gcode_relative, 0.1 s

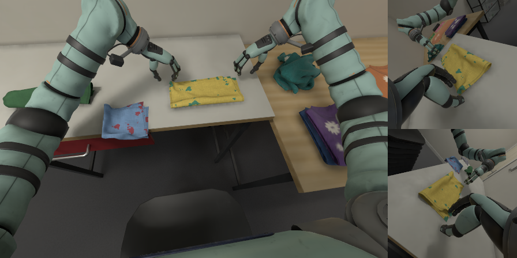R 556 -254 896, 0 3 -100, 0 100 3, 34, tips 13 16 104, 18 62 105, 4 63 105. L 557 19 894, 0 -2 -100, 0 100 -2, 33, tips 12 -17 104, 18 -62 105, 3 -62 105. Base. Head -8 50. Camera 193 -11 1244, 43 -9 -90, -13 -99 3

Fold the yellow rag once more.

T1 G91 G1 X-11.4 Y11.4 Z2.7 A0.0 B0.0 C0.0 S40.5
T1 M100 (thumb) -0.1 -3.8 0.0
T1 M100 (index) 0.0 3.2 0.0
T1 M100 (middle) 0.0 4.0 0.0
T2 G91 G1 X-0.7 Y-12.2 Z2.2 A0.0 B0.0 C0.0 S39.9
T2 M100 (thumb) -0.1 2.9 0.0
T2 M100 (index) 0.0 -3.5 0.0
T2 M100 (middle) 0.0 -3.5 0.0
